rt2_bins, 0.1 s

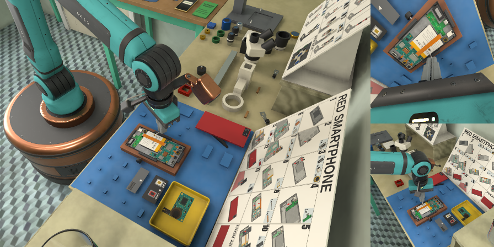R 737 -90 55, 0 0 -100, -93 37 0, 1. Camera 1005 -427 639, -30 53 -80, 86 52 2

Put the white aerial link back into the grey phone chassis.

0 126 120 128 128 128 96 255
